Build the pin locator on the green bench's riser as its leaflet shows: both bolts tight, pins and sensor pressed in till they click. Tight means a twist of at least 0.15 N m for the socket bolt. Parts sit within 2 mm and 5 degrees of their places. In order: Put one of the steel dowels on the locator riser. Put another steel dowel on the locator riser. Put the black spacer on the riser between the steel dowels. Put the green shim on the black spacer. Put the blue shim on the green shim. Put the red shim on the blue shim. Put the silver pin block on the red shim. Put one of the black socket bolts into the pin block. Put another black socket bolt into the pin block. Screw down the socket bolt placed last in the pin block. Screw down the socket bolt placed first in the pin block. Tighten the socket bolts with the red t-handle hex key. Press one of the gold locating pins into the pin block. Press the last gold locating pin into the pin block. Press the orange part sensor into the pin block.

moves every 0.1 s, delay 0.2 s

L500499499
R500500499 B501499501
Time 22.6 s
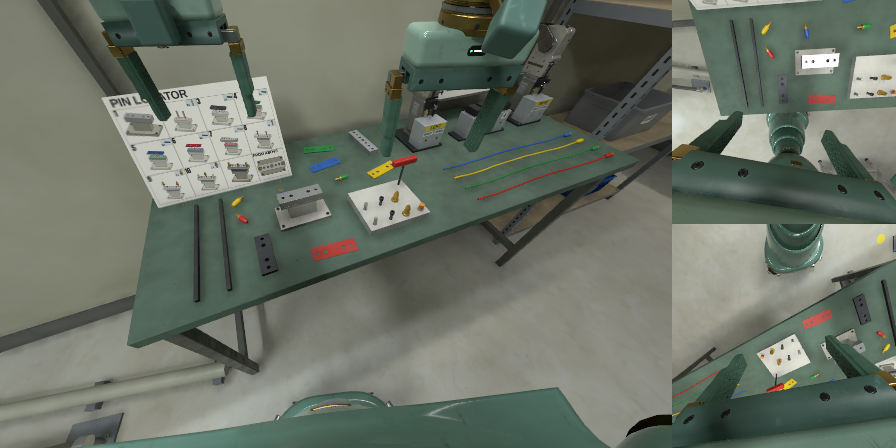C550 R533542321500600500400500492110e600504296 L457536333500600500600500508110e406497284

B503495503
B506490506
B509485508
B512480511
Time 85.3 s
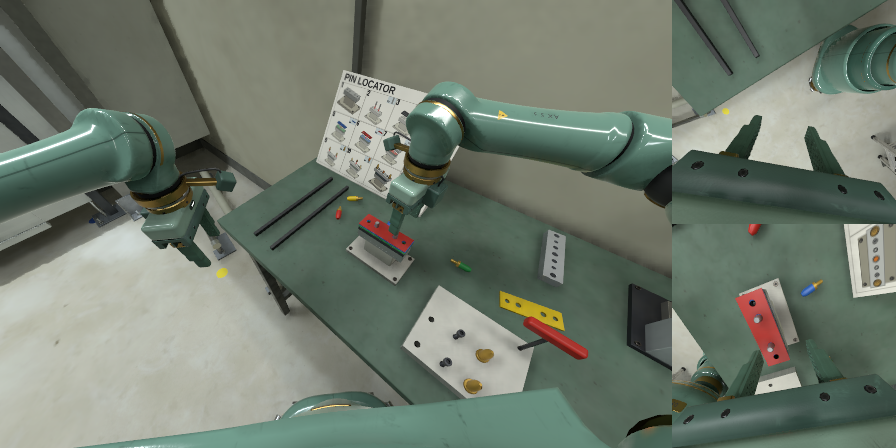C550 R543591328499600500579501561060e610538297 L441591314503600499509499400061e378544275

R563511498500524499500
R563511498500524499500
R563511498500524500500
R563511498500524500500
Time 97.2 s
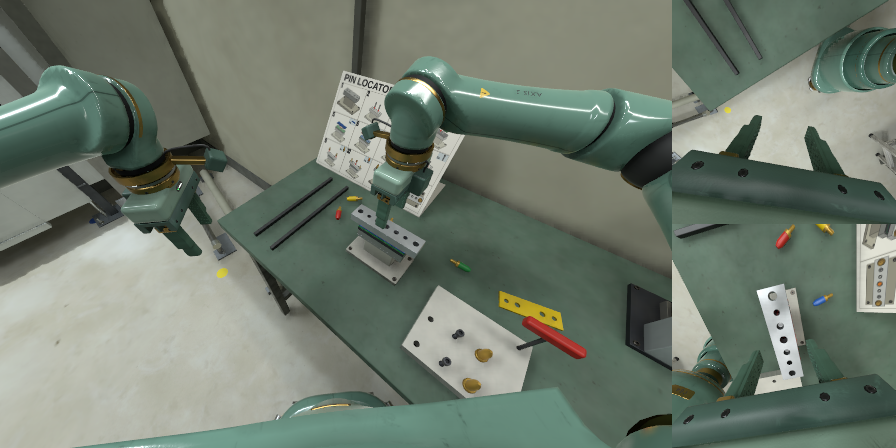C550 R529582328500600500566500575061e598533305 L441581314503600499509499400061e379538275

hold
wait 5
B500500498
B498498489
L500500499 B496496477
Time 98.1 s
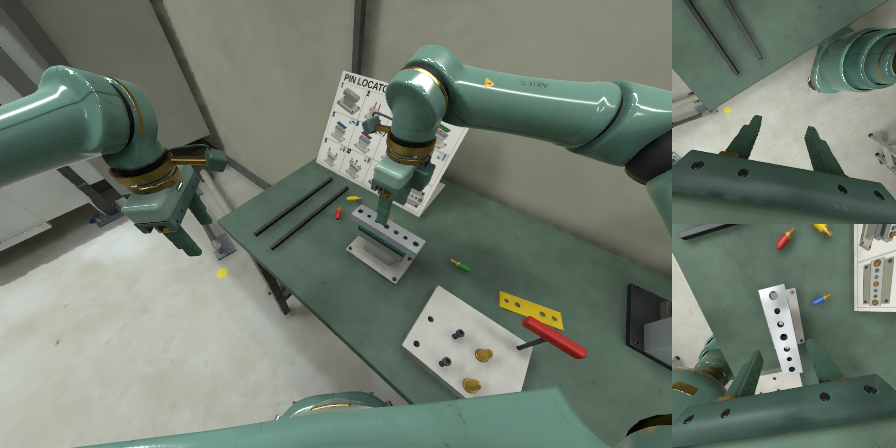C550 R529581328500600500566500575061e598532305 L441582314503600499509499400061e379538276

B495495465
B493494454
B492492445
L500499499 B490491436
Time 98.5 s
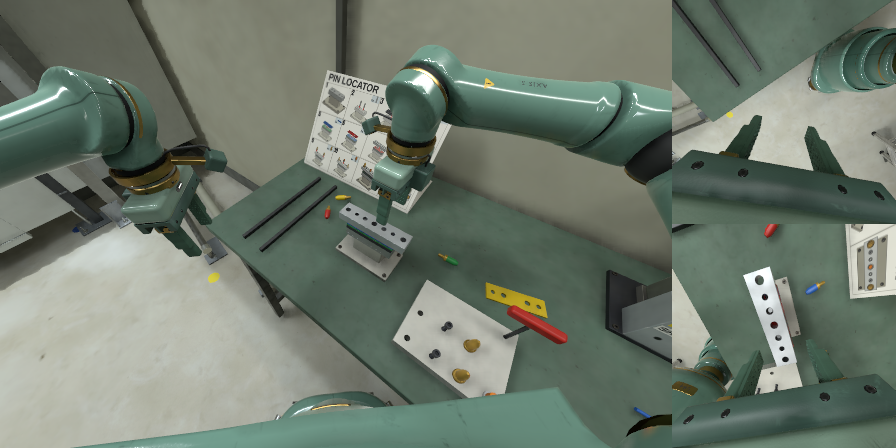C550 R529581328500600500566500575061e600532303 L441582314503600499509499400061e380538277

B489491429
B488490424
B488489422
B488489423
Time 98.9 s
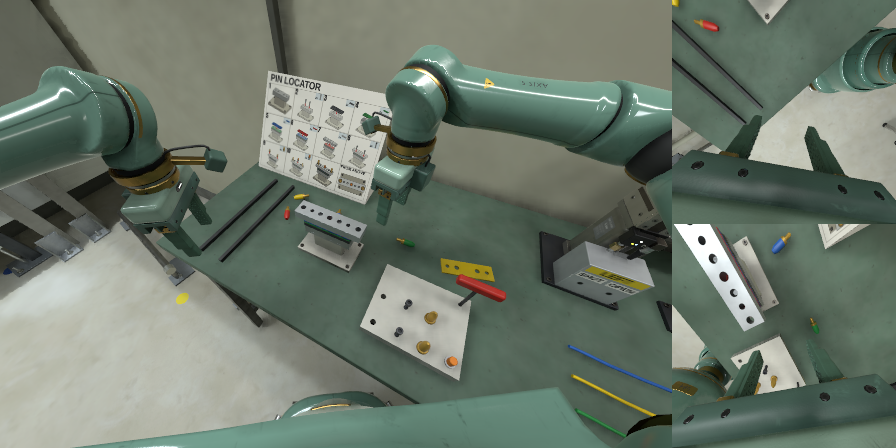C550 R529581328500600500566500575061e601532302 L441582314503600499509499400061e381538278

B488490424
B489490428
B490491434
B491492441
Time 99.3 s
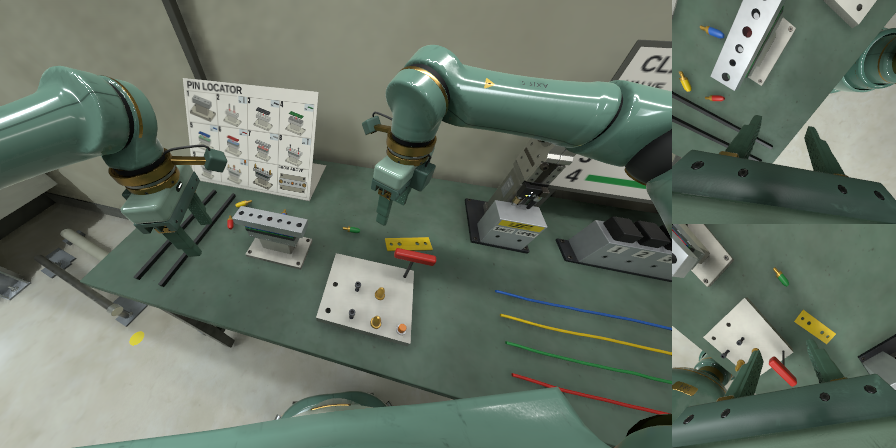C550 R529581328500600500566500575061e600532302 L440582314502600499509499400061e380538278

B493493451
B494494461
B496496473
B498498485
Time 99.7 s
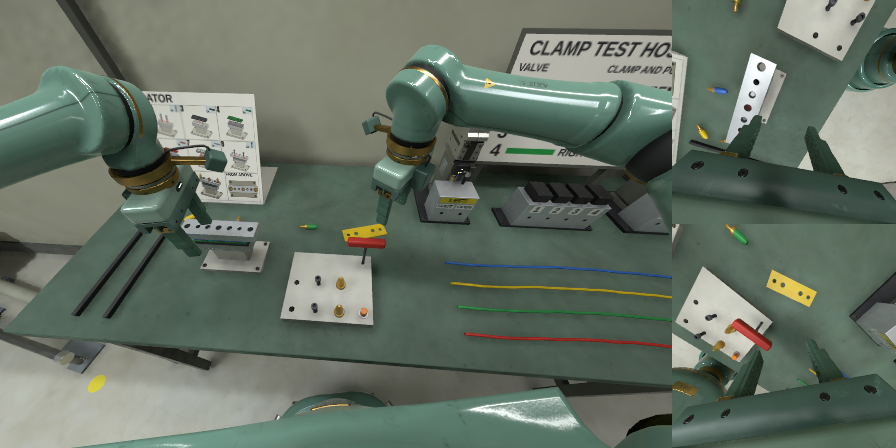C550 R529581328500600500566500575061e599532304 L440582314502600499509499400061e379538277

hold
hold
hold
hold
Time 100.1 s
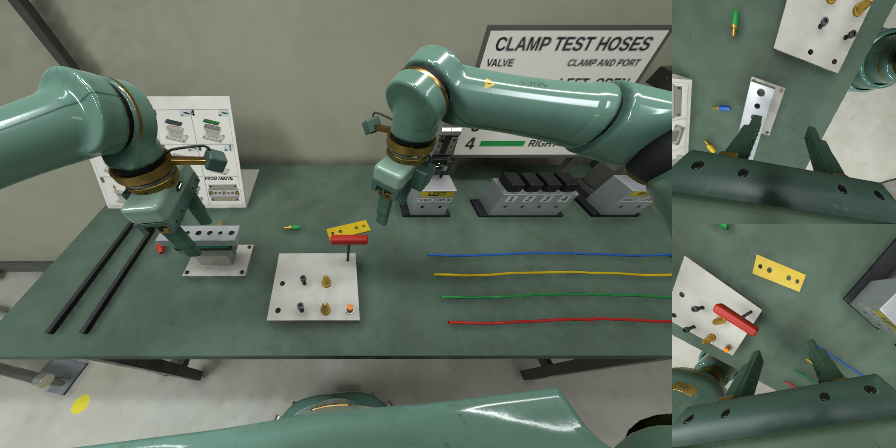C550 R529581328500600500566500575061e598532305 L440582314502600499509499400061e379538275

R514499499 L512506498500492500472
R529497498 L525513496500483501500
R545496497 L539520495500474501500
R556496496 L548524493500467501500
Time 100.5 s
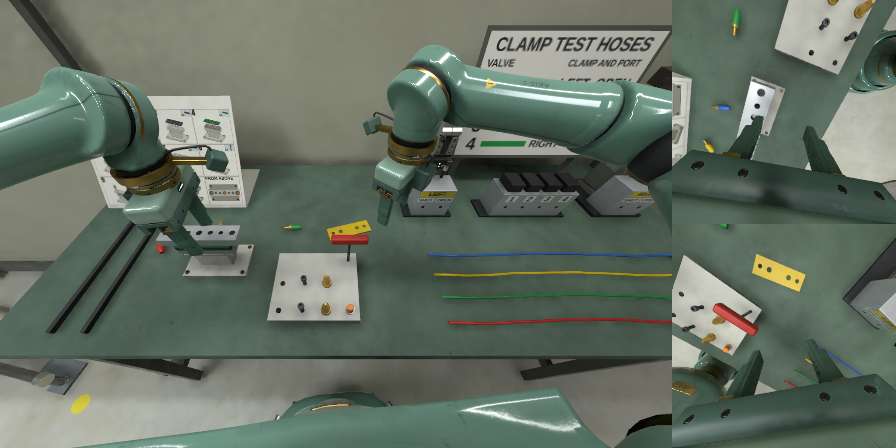C550 R533581328500600500566500575061e603532302 L444584313503600499517499401032e382538278

R562495495 L552528492500463501500
R563495495 L553528492500463500500
R563495495 L552528493500464500500
R563495495 L549526493500466500500e543509525
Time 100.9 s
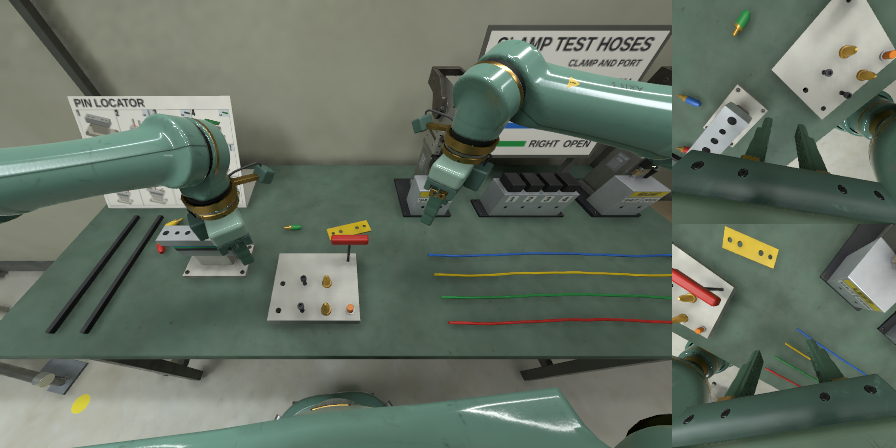C550 R556579326500600500566500575061e621531286 L464595310500600499561499421033e396539292

R562495496 L539520494501473500500e536509518
R557495496 L527513496501481500500
R544496496 L514506498500490499500
R530497498 L504502499500497499500
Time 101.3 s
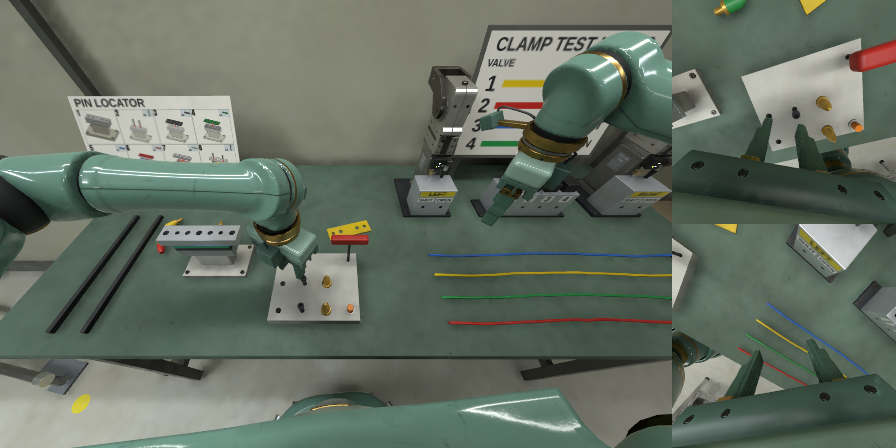C550 R583577324499600500566500575061e632532268 L482605307499600500589500455033e412542300

R515499499
L499500500
hold
R500499500
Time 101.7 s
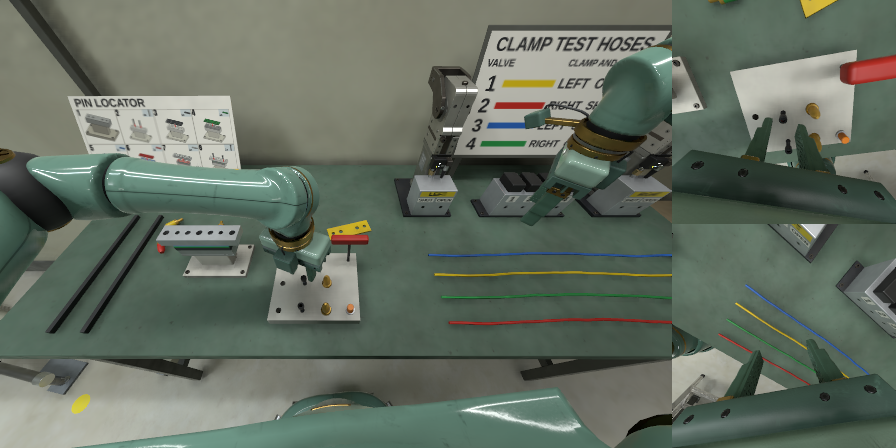C550 R594577323500600500566500575061e634532263 L485606307500600500592500460033e413542300

L500501500
L500507500
L499513501
L499515501
L500513500
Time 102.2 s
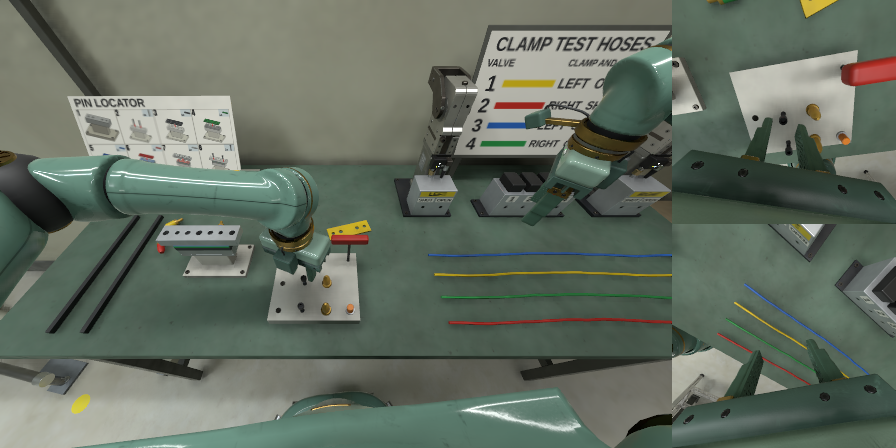C550 R594577323500600500566500575061e634532263 L485608307500600500592500460033e413544300

L500507499
L500502500
hold
L500500499501500500467
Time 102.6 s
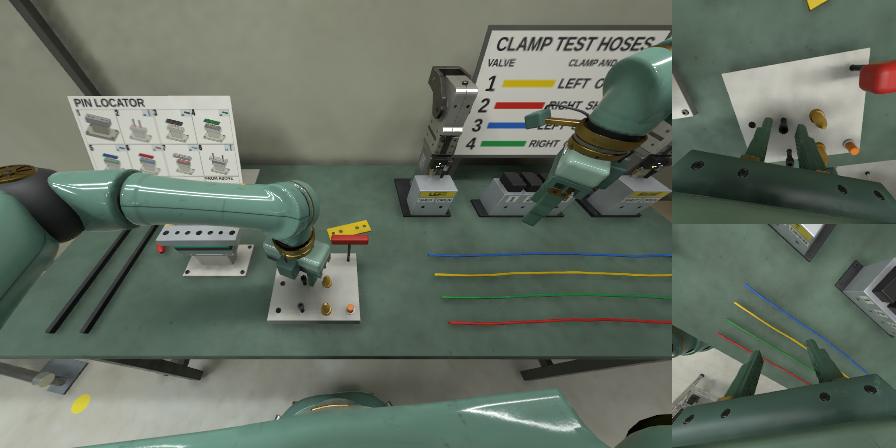C550 R594576323500600500566500575061e634532263 L484612307500600500592500460033e413547300

L500499499
L500499500500500500500
hold
hold
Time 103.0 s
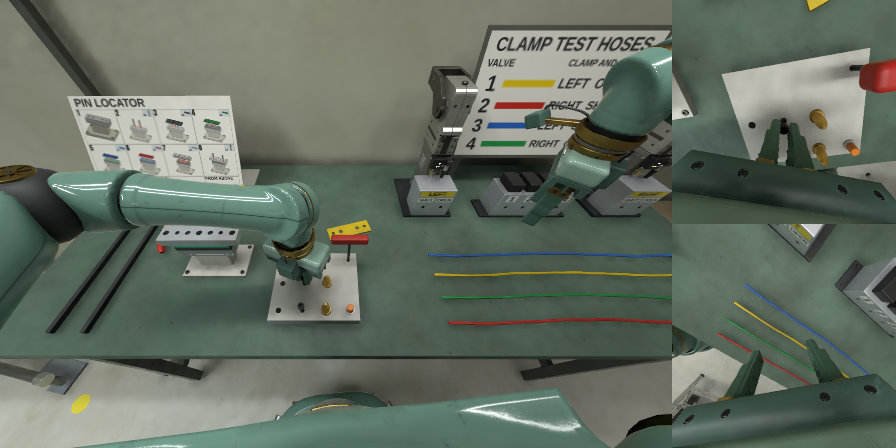C550 R594576323500600500566500575061e634532263 L484612307500600500592500460012e413547300

hold
L500488499
L498475499500499500500
L490466502500494500500
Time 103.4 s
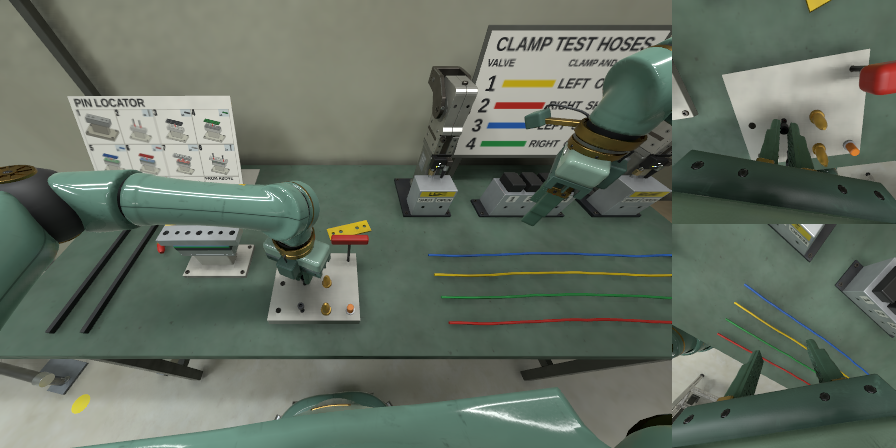C550 R594576323500600500566500575061e634532263 L484612307500600500592500460012e413547300

L479465504500487500500
L465469506499477500500e469476485
L454475508499470500500
L448478509500467500500
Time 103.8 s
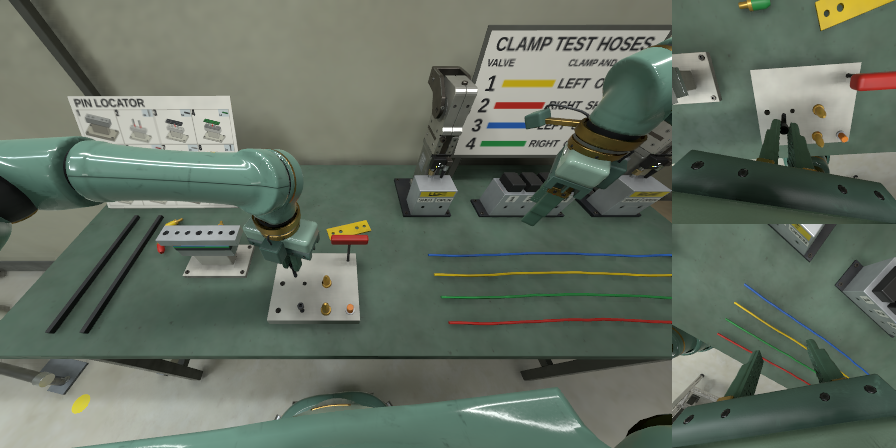C550 R594577323500600500566500575061e634532263 L476597309501600500598499478012e404534297

L447478509500466501500
L448478509499466501500
L448478510499466501500
L447479510499466501500
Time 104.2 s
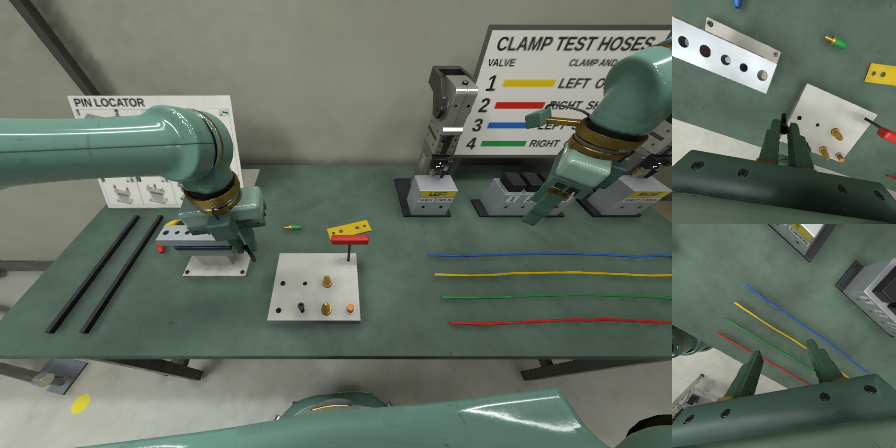C550 R594576323500600500566500575061e634532263 L454587314501600500596499527012e387526284

L447479509500466501500
L448479509500466501500
L449480509500467501500
L453485509500470501500
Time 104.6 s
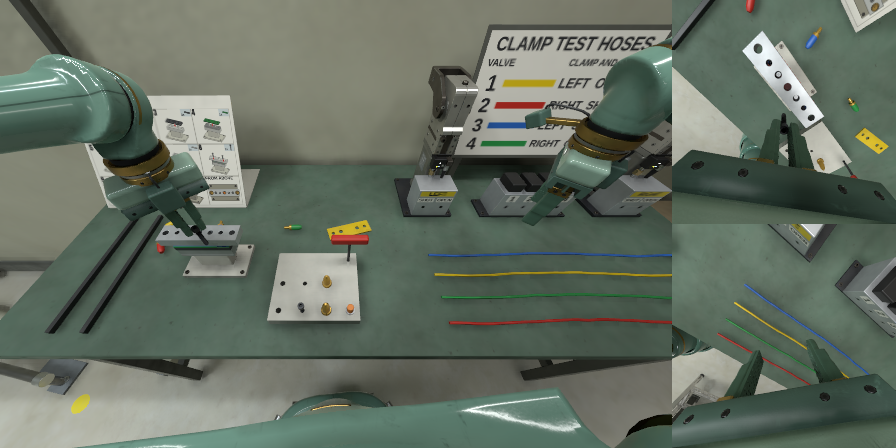C550 R594576323500600500566500575061e634532263 L435579318501600500575499566012e379522273

L461493507500475501500
L476504504499485501500
L490512502500493500500
L497510500
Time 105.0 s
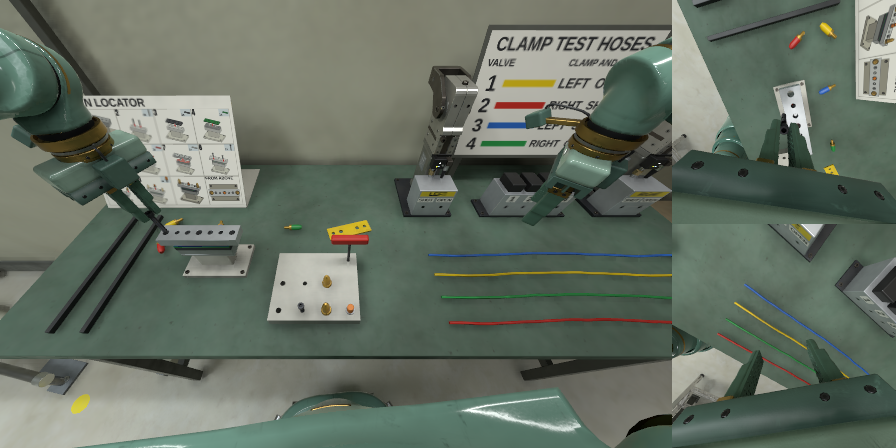C550 R594576323500600500566500575061e634532263 L417574321500600500544500590012e373520264

hold
hold
hold
hold
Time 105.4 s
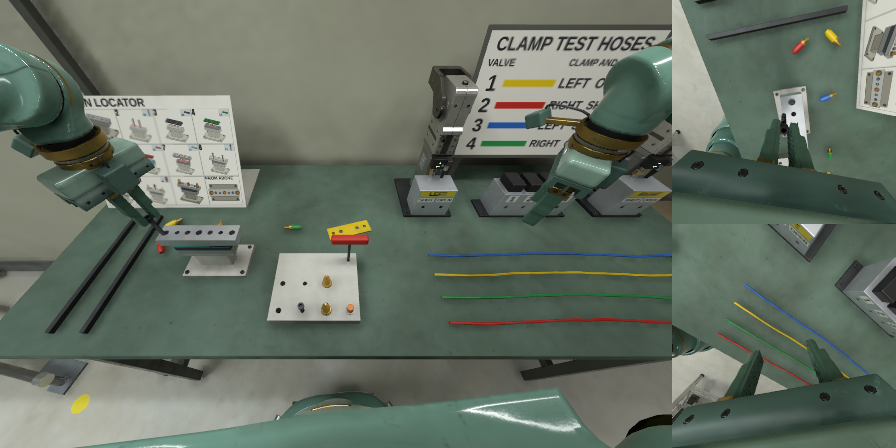C550 R594576323500600500566500575061e634532263 L416577322500600500541500591012e372522263

hold
L500500500
L501500500
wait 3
L502502504500494500500
L504505509500488501500
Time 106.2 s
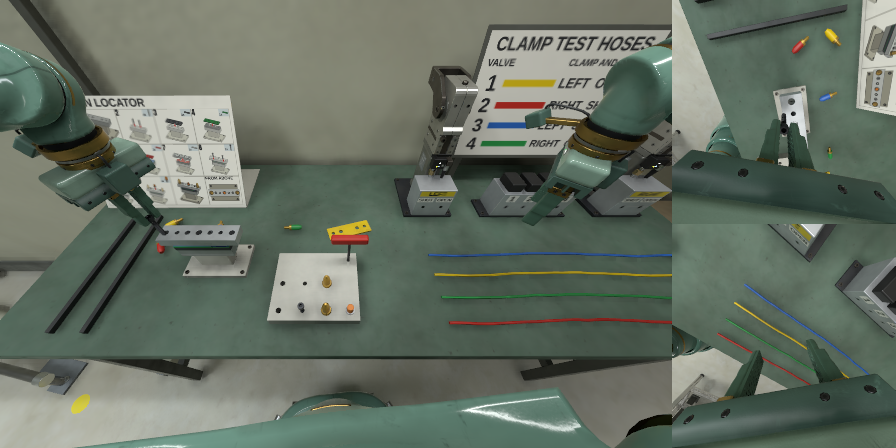C550 R594576323500600500566500575061e634532263 L416577322500600500541500591012e372522263

L505506511500486501500
L505506509501488500500
L503506505501493500500
L501505501
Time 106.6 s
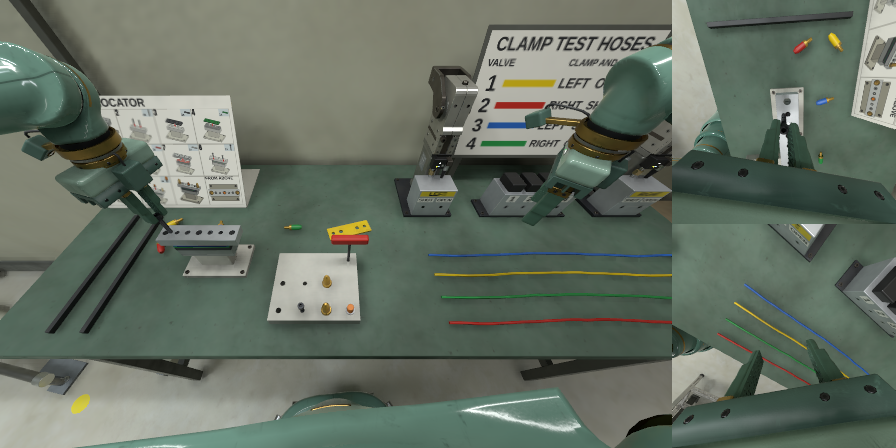C550 R594576323500600500566500575061e634532263 L417580325500600500525500597012e375521267

L500505500500499500500
L500505499
L500503499
hold
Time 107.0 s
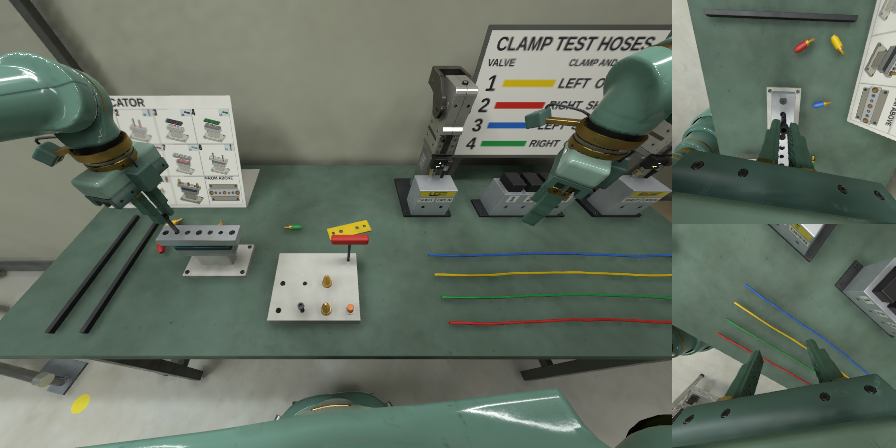C550 R594576323500600500566500575061e634532263 L418582326500600500521500598012e375522268

hold
L500505500
L500510500
L500512500
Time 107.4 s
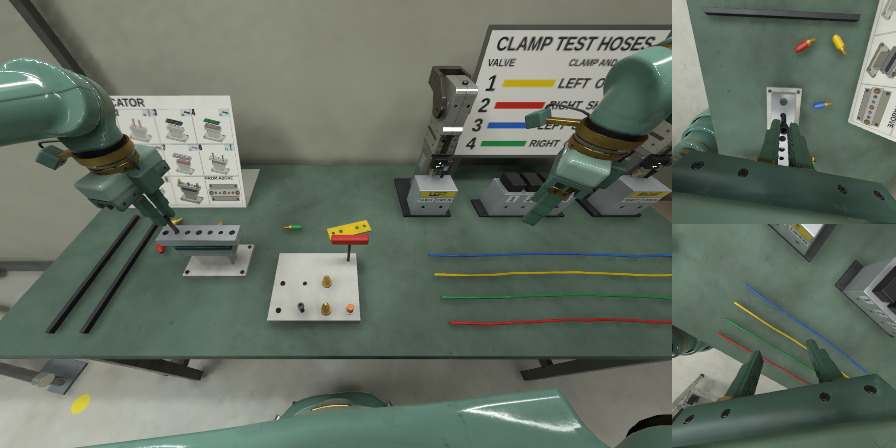C550 R594576323500600500566500575061e634532263 L418583326500600500521500598012e375523268

L500510499
L500506499
hold
hold
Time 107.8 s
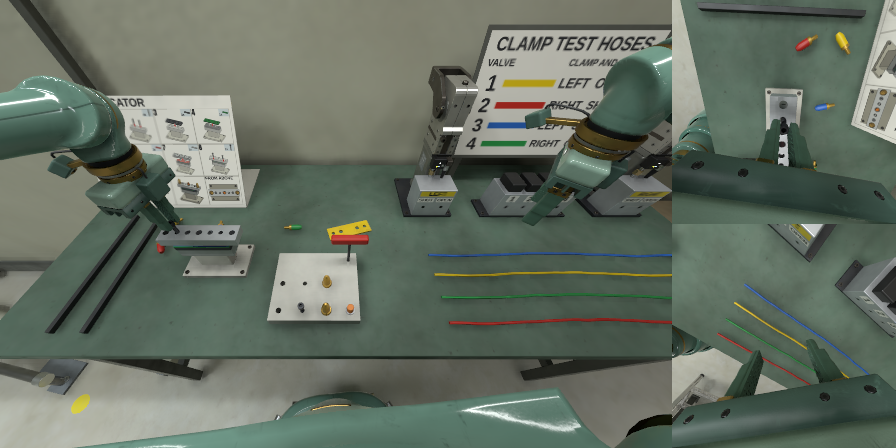C550 R594576323500600500566500575061e634532263 L418587326500600500521500598012e375524268

hold
L500504500
L500508500
L500508499
L500506499
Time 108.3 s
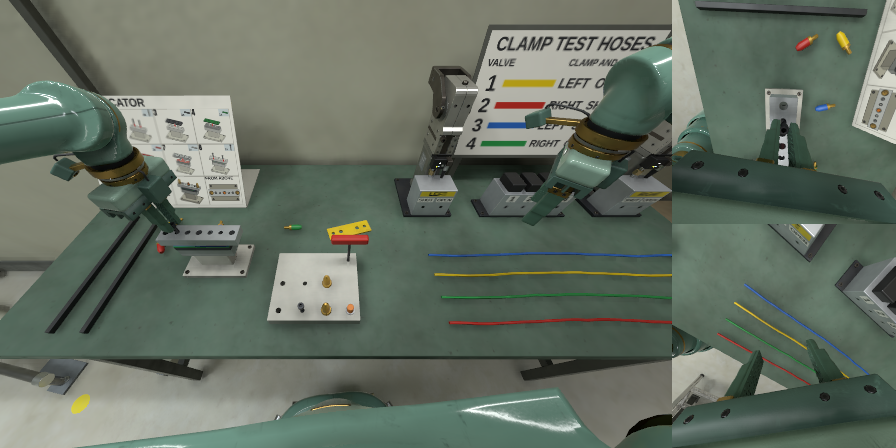C550 R594576323500600500566500575061e634532263 L418589326500600500521500598012e375525269

hold
hold
hold
L500500500500525500500
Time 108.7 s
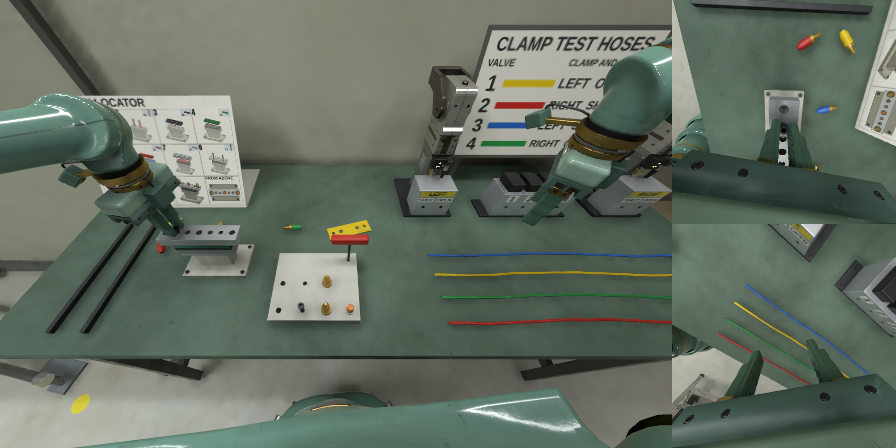C550 R594576323500600500566500575061e634532263 L418591326500600500521500598012e375526269

L500500500500550500500
L500500500500560500500
L500500500500560500500
L500500500500560500500
